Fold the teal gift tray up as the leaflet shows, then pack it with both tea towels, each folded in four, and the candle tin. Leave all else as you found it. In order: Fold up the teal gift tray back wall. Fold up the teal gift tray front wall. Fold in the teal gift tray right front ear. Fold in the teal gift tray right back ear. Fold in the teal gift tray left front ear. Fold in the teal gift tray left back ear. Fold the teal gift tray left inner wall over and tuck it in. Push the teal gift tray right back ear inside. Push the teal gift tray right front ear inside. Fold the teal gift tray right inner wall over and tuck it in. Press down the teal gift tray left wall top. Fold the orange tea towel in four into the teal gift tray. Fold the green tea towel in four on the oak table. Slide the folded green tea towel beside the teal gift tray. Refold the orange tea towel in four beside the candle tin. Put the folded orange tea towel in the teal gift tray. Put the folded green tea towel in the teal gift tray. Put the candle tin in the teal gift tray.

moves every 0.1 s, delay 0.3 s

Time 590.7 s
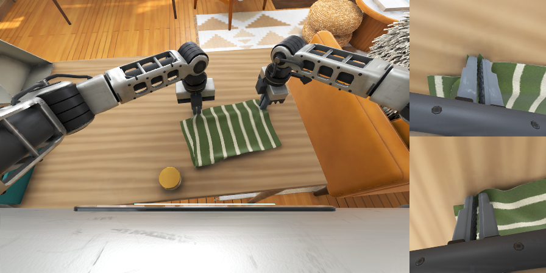C563 R554630343500600499514499401005e597557289 L496630337501600500599499511005e438567295 E500563

hold
hold
L499505500
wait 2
R501499501 L500501500
R501495501500500499532 L501497500
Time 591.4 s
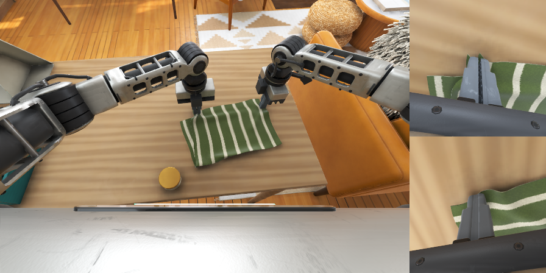C563 R554630343499600500514500401000e598557289 L496630337501600500599499511002e437567295 E500563

R498493500501497499500 L502492500
R494493500501494499540 L503487500
R493496500501495500534 L503487500
R494499500500498500500 L502489500
L502493500
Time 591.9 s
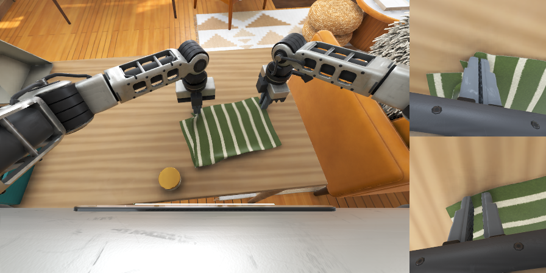C563 R553628343500600500516500401028e598556289 L496629337501600499599499511002e437567295 E500563

hold
hold
hold
R500502501
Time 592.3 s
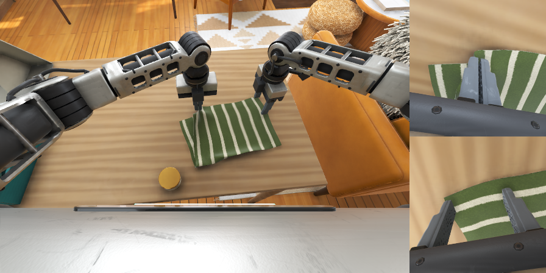C563 R551628343501600500521500402062e597556290 L497624337501600500599499511002e437565296 E500563

R499505502500499500500
R498506502500498500500
R499505502
R500504501
R500504500
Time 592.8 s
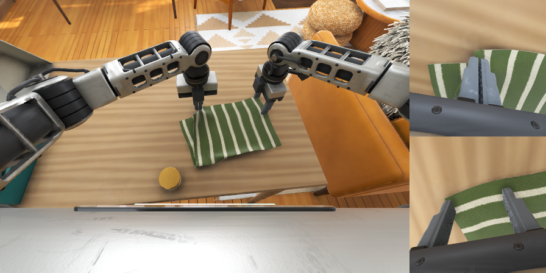C563 R551628343501600500521500402062e596556290 L497624337501600500599499511002e438565296 E500563

R500504499
R500505499
hold
hold
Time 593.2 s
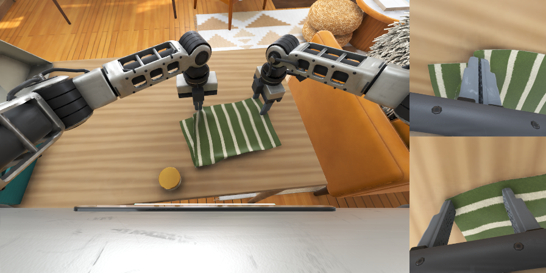C563 R551630344501600500522500402062e595557290 L497624337501600500599499511002e438565296 E500563

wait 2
R500504499
hold
R500504499501500500493
hold
R501504500500500500500
hold
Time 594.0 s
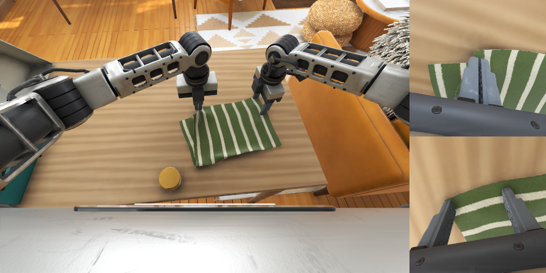C563 R551630344501600500522500402058e595557291 L497624337501600500599499511002e438565296 E500563

R500504500500500500494
hold
hold
hold
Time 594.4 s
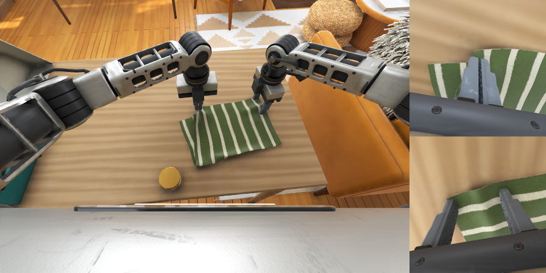C563 R551630344501600500522500403049e595557291 L497624337501600500599499511002e438565296 E500563

R501504500501500500493
hold
hold
hold
R501504500500500500494
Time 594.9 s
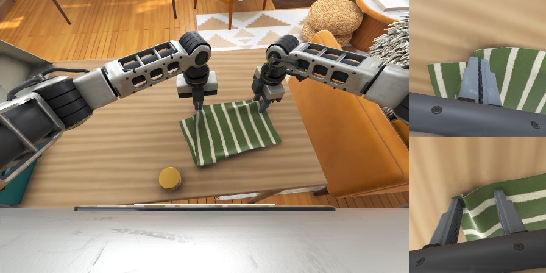C563 R551630344500600500523500403042e595557291 L497624337501600500599499511002e438565296 E500563

hold
hold
hold
R501504500501501499494
hold
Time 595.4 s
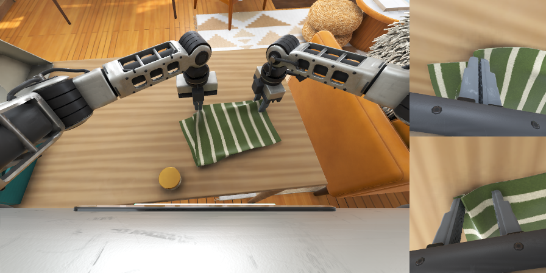C563 R551630344500600500523500403037e596557290 L497624337501600500599499511002e438565296 E500563

R501504500500500500500
hold
R501504500500500500494
hold
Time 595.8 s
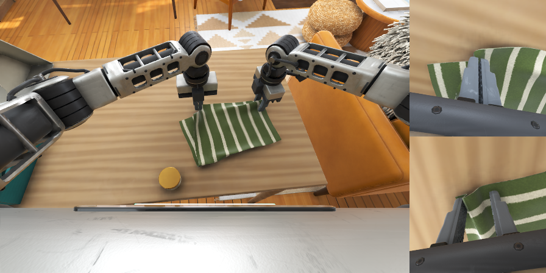C563 R551630344501600500522500402031e596557290 L497624337501600500599499511002e438565296 E500563

hold
hold
R501504500501500499493
hold
hold
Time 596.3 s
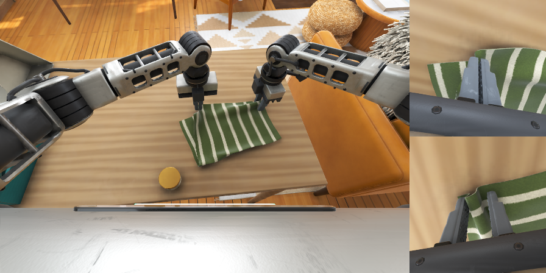C563 R551630344500600500522500403025e596557290 L497624337501600500599499511002e438565296 E500563

hold
R501504499500500500494
hold
hold
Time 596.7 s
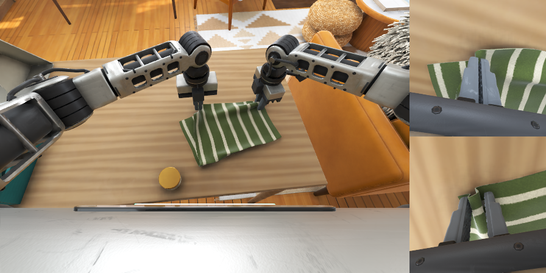C563 R551630344501600501522500403019e596557290 L497624337501600500599499511002e438565296 E500563

hold
R501504500500500500494
hold
hold
hold
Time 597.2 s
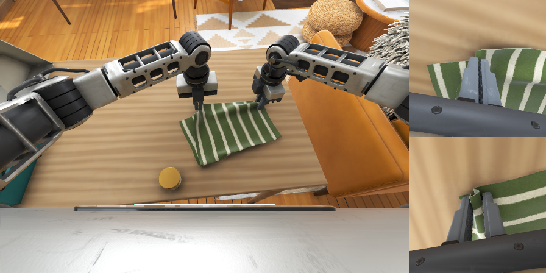C563 R551630344500600501522501403014e596557290 L497624337501600500599499511002e438565296 E500563

R501504499500501499494
hold
R501505499500500500494
R501505499500500500494
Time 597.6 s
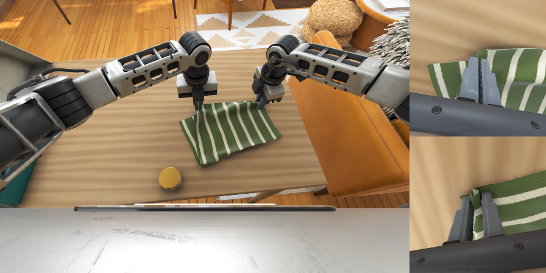C563 R551630344500600501522501403012e596557290 L497624337501600500599499511002e438565296 E500563

R501504499
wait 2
R501500498 L500497500
R501495498 L500492499
R500487498 L500487497
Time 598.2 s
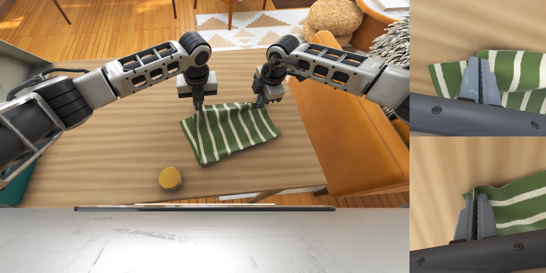C563 R551630344500600501522501402003e596557290 L497624337501600500599499511002e438565296 E500563

R499480498 L499483496
R499478498 L499482496500501500500
R500479497 L500483496500502500500
R500479497 L500483494500503501500
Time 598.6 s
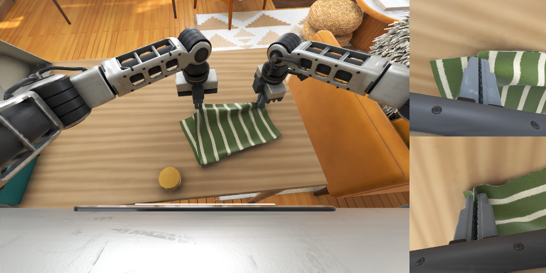C563 R551627343501600501522501402003e597556290 L497621336501600500599499511002e437564296 E500563

R500479497499500500500 L500483493500504501500
R500480496 L500483493500505500500
R499480495500501500500 L499484493499506500500
R499480494 L499484492499507500500
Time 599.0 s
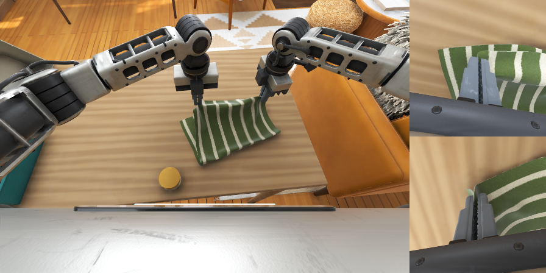C563 R551618342501600501522501402003e600552290 L497613334500600500600500509002e435562297 E500563

R499480494499501500500 L500484491500508500500
R499480494499502500500 L500484492500508500500e496491504
R499480493 L500484492500508501500
R500480493500502500500 L500484492500507501500
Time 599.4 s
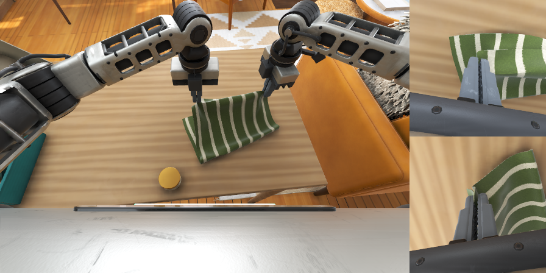C563 R550609340501600501521501402003e602549290 L497606331500600499600500500002e433560298 E500563

R499480493499502500500 L500483492500507500500e496488504
R499480493 L499484492500508500500e494482506
R499480494500501500500 L499485492500508500500e493481506
R500484494500502500500 L500487493500506500500e496484505
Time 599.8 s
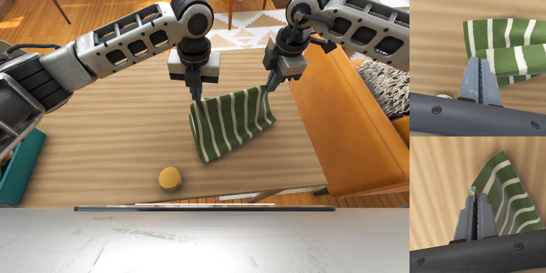C563 R550600337501600500519500402003e604545289 L497598327500600500599500488002e432557300 E500563

R500489496 L500490496500504500500e497487504
R500495498 L500496498
R499498499499500500500 L500499499
hold
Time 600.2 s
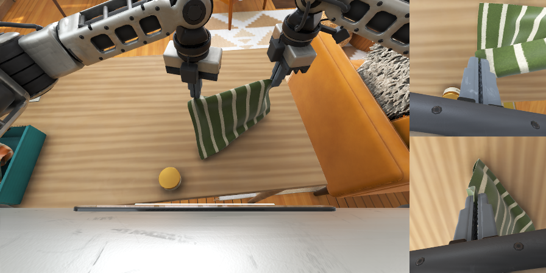C563 R550592334501600500516500401003e605543289 L497592324500600500598500478002e429550302 E500563

hold
hold
hold
hold
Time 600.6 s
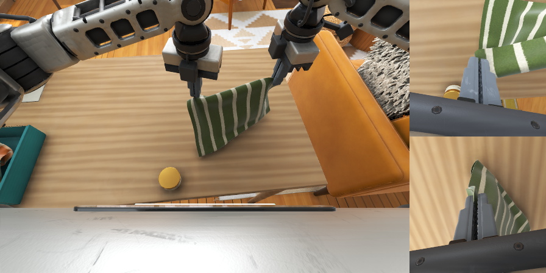C563 R550590334501600499516499401003e605542289 L497591323500600500597500476002e429548303 E500563

R500498500 L499497500500504501500
R499494499 L498494499500508501500
R498490498 L498490499500512500500
R497487498 L497487499500515500500e496485503
R496486498 L497486498499517500500e495479504
R497485497 L496486498499517500500e494484502
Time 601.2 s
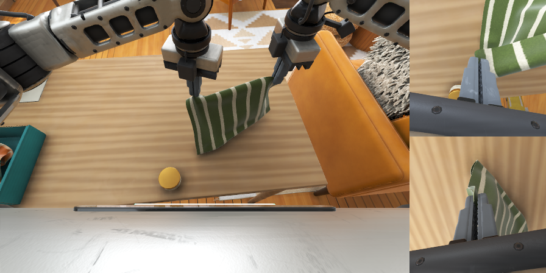C563 R549589333501600499516499401003e605541289 L496589323499600500595501469002e429547303 E500563

R497486497500501500500 L496486498500516500500e496489501
R497486498 L497485499500516500500
R497486497 L497486499500517500500
R497486497 L497486499500517500500e496486501
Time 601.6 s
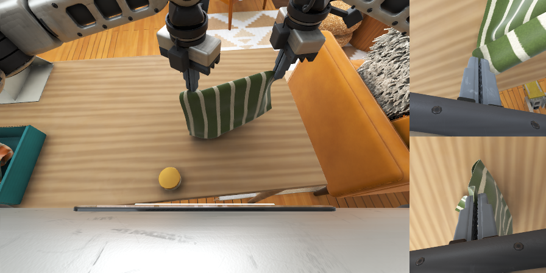C563 R548583332501600499516499401003e605539290 L495583322499600500584501446002e427541304 E500563

R497486497e500490502 L497486498500517500500e497480502
R498486497e501485502 L497486498500516501500e497482501
R498486498e500486502 L497486498500516500500
R497486498e501486501 L497486498500517500500
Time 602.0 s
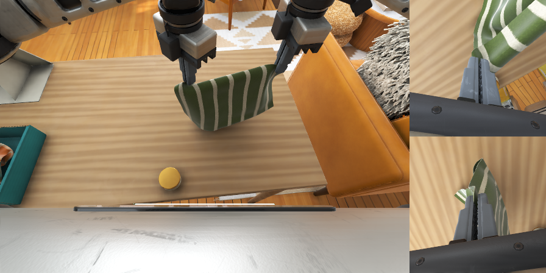C563 R546577331500600499515499401003e604537291 L494577322500600500568501427002e425536304 E500563

R497486497e500484501 L496486498500517500500e497487500
R497486497500501500500e500487501 L496486499500517501500e495481500
R497486497e499491502 L496486499500516501500e497484500
R497487497e499490502 L496487498499516500500e498492499
